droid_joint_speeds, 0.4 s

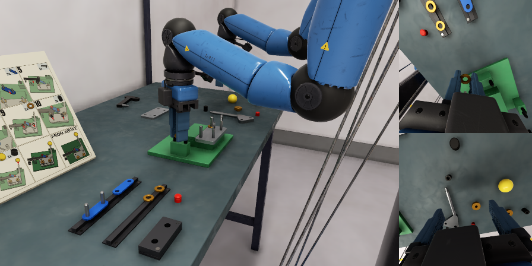R joints 23 19 88 0 -106 -23, 508 -400 121, 0 0 -100, 0 -100 0, 94. L joints -17 2 106 0 -107 71, 428 114 98, 0 1 -100, 82 -58 0, 21. Torso joints 819. Base. Camera 99 723 379, 38 -85 -37, -91 -42 3

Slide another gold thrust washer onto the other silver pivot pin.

[0.00, 0.00, 0.00, 0.00, 0.00, 0.00, 0.00, -0.47, 0.24, -0.31, -0.01, 0.06, -0.02, 0.80, 0.000, 0.000, 0.000, 0.000]
